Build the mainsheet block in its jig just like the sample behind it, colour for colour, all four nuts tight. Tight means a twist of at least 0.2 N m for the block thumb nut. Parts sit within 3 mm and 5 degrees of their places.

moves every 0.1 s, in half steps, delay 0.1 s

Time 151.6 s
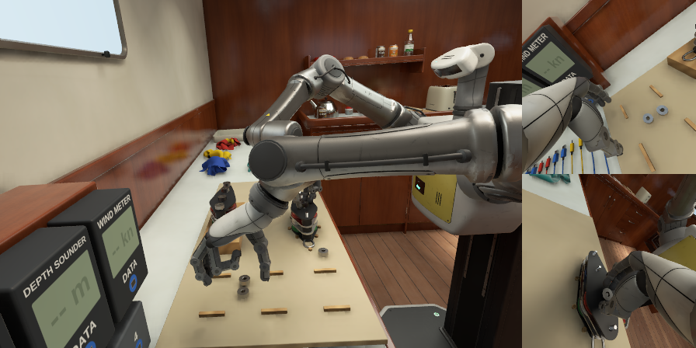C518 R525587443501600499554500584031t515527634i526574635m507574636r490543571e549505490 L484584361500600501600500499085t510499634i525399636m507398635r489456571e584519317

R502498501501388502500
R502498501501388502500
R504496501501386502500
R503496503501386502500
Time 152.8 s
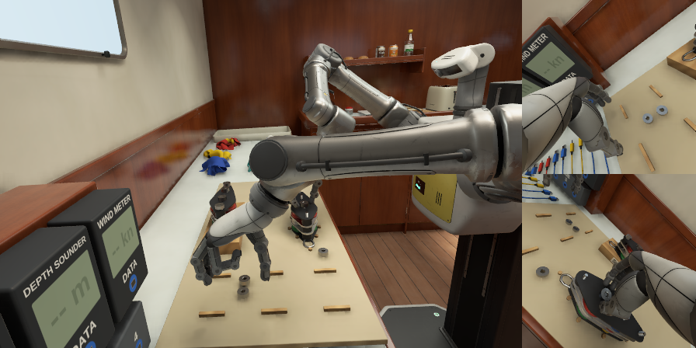C518 R525587443500600501404500473031t515527634i526574635m507574636r490543571e555495525 L484584361500600500600500499085t510499634i525399636m507398635r489456571e583519317

Re501500502
hold
hold
hold
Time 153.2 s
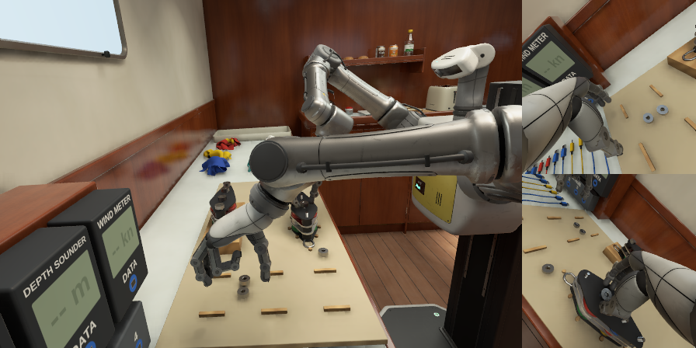C518 R525587443500600500405500469031t515527634i526574635m507574636r490543571e556495528 L484584361500600501600500499085t510499634i525399636m507398635r489456571e584519317

hold
hold
R503498503
hold
hold
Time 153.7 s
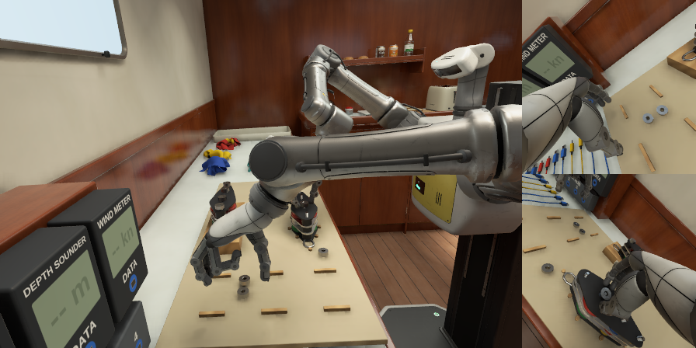C518 R525587443500600500405500469031t515527634i526574635m507574636r490543571e556496528 L484584361500600501600500499085t510499634i525399636m507398635r489456571e584519317

hold
R502500501t500503500i500499501m500497500
R502502501t501506500i500495501m500494500
Rt501509500i500492500
Rt501505500m500494500
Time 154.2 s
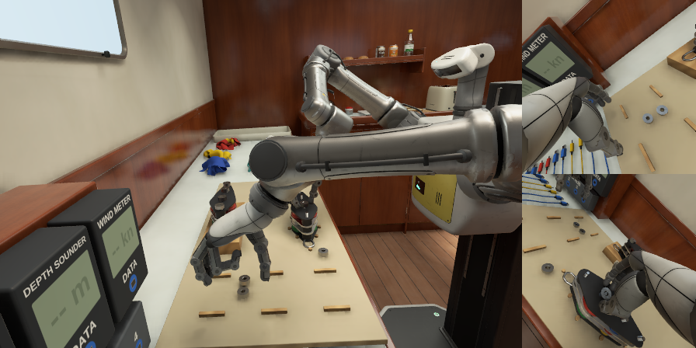C518 R525587443500600500405500469026t515529634i526573636m507571636r490543571e555496528 L484584361500600501600500499085t510499634i525399636m507398635r489456571e584519317

Rt500499500i500493500m500494500
Rt500505498i499497499m500498499
Rt501512497i499495498m499497498r500500497
Rt502519495i498494497m499495497
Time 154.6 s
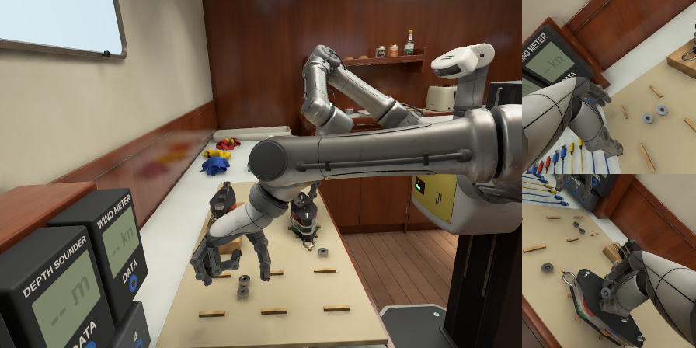C518 R525588443500600500405500469019t515530635i526566636m507566636r490543571e555496528 L484584361500600501600500499085t510499634i525399636m507398635r489456571e584519317

Rt502518495i499493497r500500497
R502498501500508500500t502517495i498491498m500494498r500500497
R500498500500546500500t501516495i498490497r500500497
R500498500500588500500t501516495m500495498r500500497e504476403
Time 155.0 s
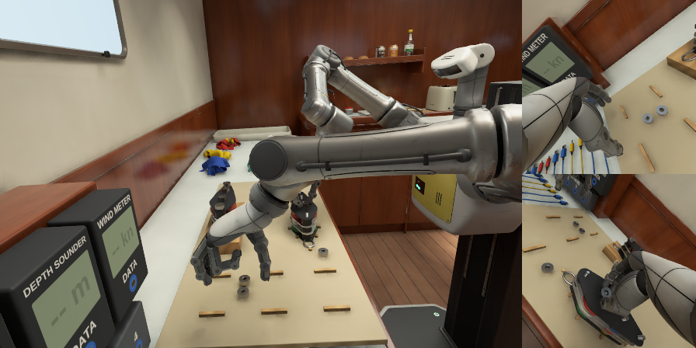C518 R525588443500600500404500471017t516533634i526567635m506565635r490543568e555496527 L484584361500600500600500499085t510499634i525399636m507398635r489456571e584519317

R502498501500608500500t501517495r500500497
R502498501502614501500t501517495i499492497r500501497
R499500502502614501500t501517495r500501497e496508393
R499498502502612501500t501517495
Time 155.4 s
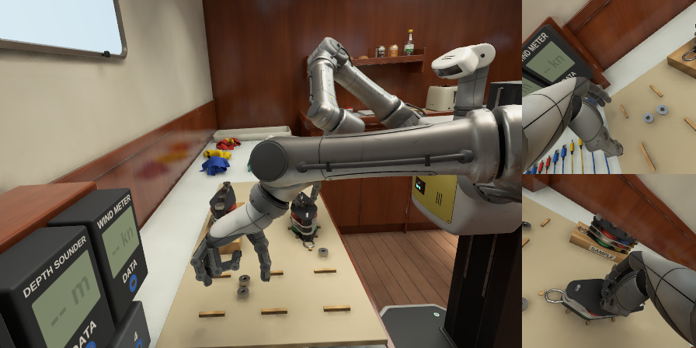C518 R525588443501600499409501541017t516532634i525566635m506564635r490544564e556492507 L484584361500600501600500499085t510499634i525399636m507398635r489456571e584519317

R499498502502614501500t501517495m500497499r499501498
R499500502502614501500t501517495
R501500502502614501500t501517495r500501499e480544454
R501500502500612500500t501517495r500502499
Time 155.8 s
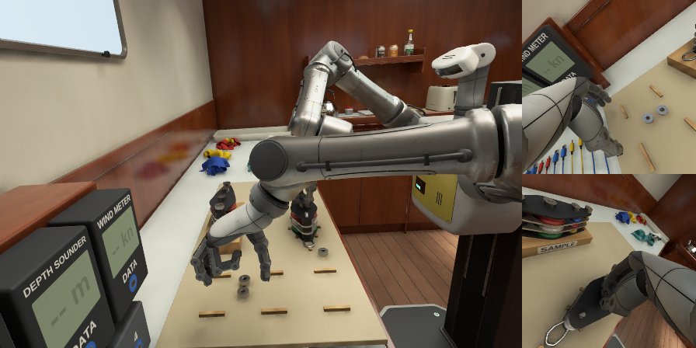C518 R525588443500600500470500595017t516532634i526566635m506564635r489545561e554498491 L484584361500600501600500499085t510499634i525399636m507398635r489456571e583519317

R499500504500612500500t501517495
R499500504500612500500t501518495e472544504
R501498504500614500500t501517495
R501498504500614500500t501517495
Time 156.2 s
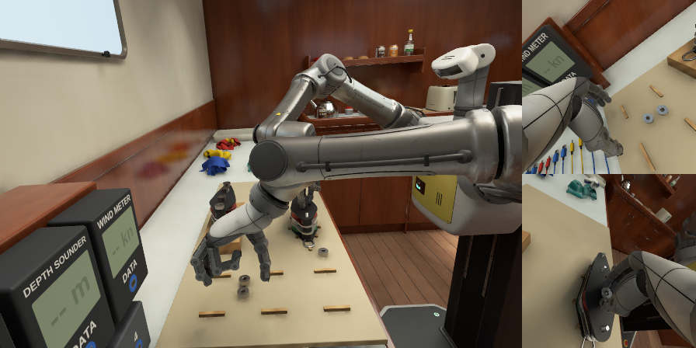C518 R525588443500600500550500587017t516532634i526566635m506565635r489547560e549506489 L484584361500600501600500499085t510499634i525399636m507398635r489456571e583519317

R500500506498614499500t501517495e476520551
R500498506498612499500t500517495
R502498507498612499500t500517495
R503500505498614499500t500517495e504486585
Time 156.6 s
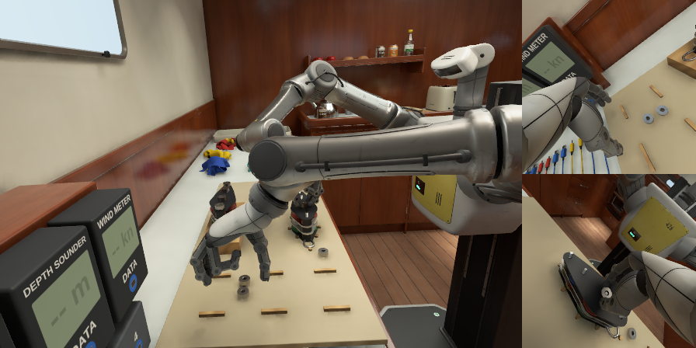C518 R525588443499600501598501522017t516533634i526566635m506565635r489547560e545509500 L484584361500600501600500499085t510499634i525399636m507398635r489456571e584519317

R503498505498614499500t500517495
R503498505498614499500t500517495m500495498
R501498504496614499500t500517495e532464582
R501498502496614499500t500517495
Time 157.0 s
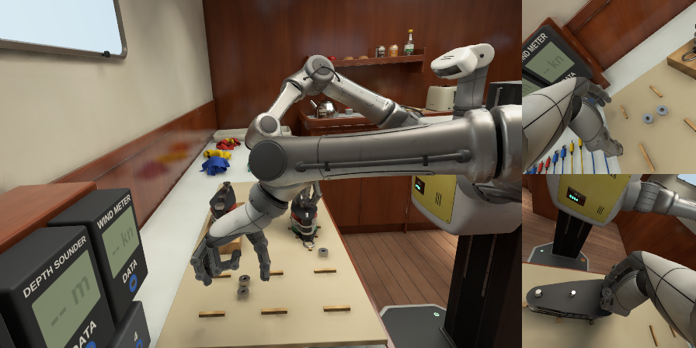C518 R525588443500600502581501442016t516533634i526566635m507566635r489547560e548503518 L484584361500600501600500499085t510499634i525399636m507398635r489456571e584519317

R503498503498612501500t500516495
R503498503498612501500t500516495
R502498501498614501500t500516495
R502498501498614501500t500516495
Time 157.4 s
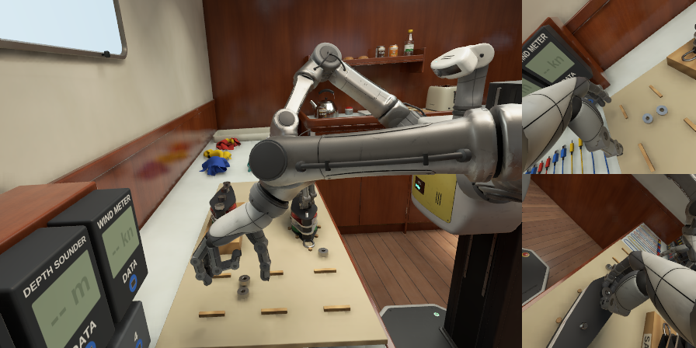C518 R525588443501600501512501401016t516533634i526566635m507566635r489547560e558493530 L484584361500600501600500499085t510499634i525399636m507398635r489456571e584519317

R501498502499612502500t500517495
R502498501501612502500t500517495
R502498501501614502500t499517495
R500496500501614502500t499517495e558450375
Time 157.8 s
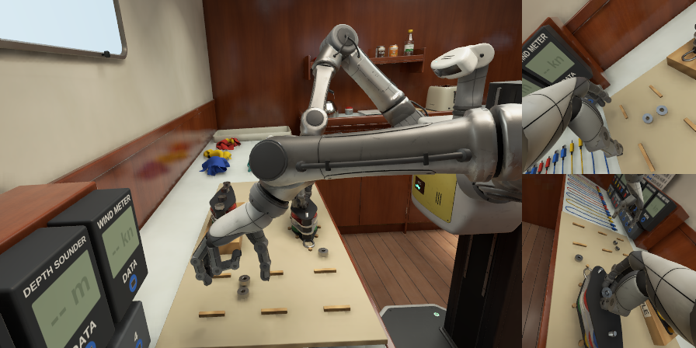C518 R525588443501600500434501425016t516533634i526565635m507565635r489547560e570479521 L484584361500600500600500499085t510499634i525399636m507398635r489456571e584519317

R499496502501614504500t499517495e545472384
R501498504503606503500t499517495i499494499e523492402
R505500504504568501500t499517495
Rt499518494e502504473
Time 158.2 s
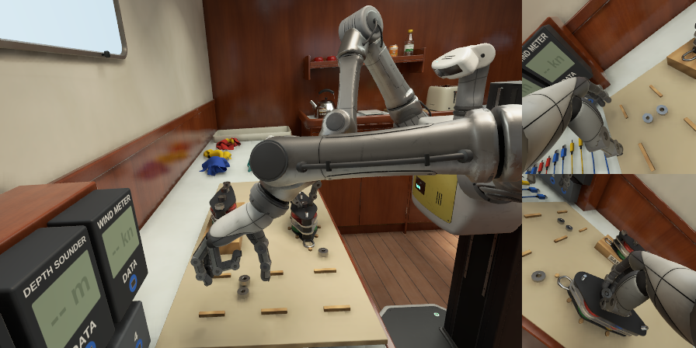C518 R525588443501600499400501496017t515532635i526565635m507565635r489547560e579472499 L484584361500600501600500499085t510499634i525399636m507398635r489456571e583519317

Rt499517495i498493498
Rt499517495
R501498502t499513496i499494498m500496498
Rt500505499i500497499m500498499
